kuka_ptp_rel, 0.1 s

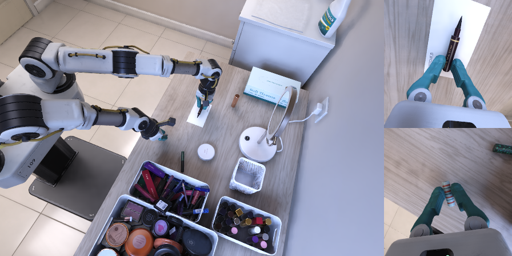R joints -27 54 19 87 142 -18 24, 474 188 798, 31 30 -90, 71 -70 1, 10. L joints 13 81 -41 39 -128 -77 -131, 571 396 788, -1 -19 -98, -100 0 1, 9. Torso joints 598. Camera 675 -181 1640, -11 47 -88, 93 36 7

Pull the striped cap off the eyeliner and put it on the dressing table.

R: PTP_REL {A1 -0.29, A2 0.78, A3 -0.33, A4 -0.48, A5 -0.25, A6 0.37, A7 0.27}
R: GRIP(0.0)
L: PTP_REL {A1 0.18, A2 0.54, A3 0.05, A4 -0.46, A5 0.10, A6 0.19, A7 0.07}
L: GRIP(0.0)
